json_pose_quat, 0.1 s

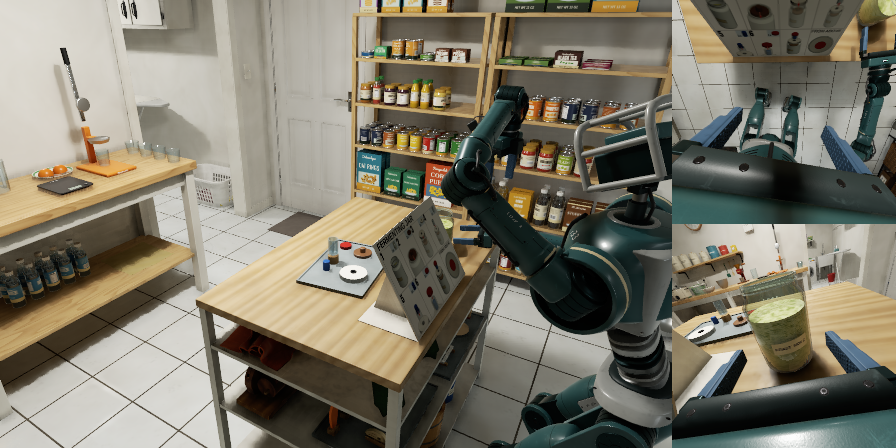R 608 -293 78, 93 34 -16, 34 -94 -1, 110. L 352 1 431, 0 0 -100, 0 -100 0, 110. Base. Camera -180 1121 840, 65 -63 -42, -70 -71 -1
{"right": {"position": [0.608, -0.293, 0.078], "rotation": [0.117, -0.751, -0.129, -0.637], "gripper": 0.110}, "left": {"position": [0.352, 0.001, 0.431], "rotation": [0.000, 1.000, 0.000, 0.000], "gripper": 0.110}, "base": [0.000, 0.000, 0.000]}

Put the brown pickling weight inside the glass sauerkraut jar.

{"right": {"position": [0.631, -0.282, 0.071], "rotation": [0.116, -0.749, -0.127, -0.640]}, "left": {"position": [0.352, 0.001, 0.430]}}
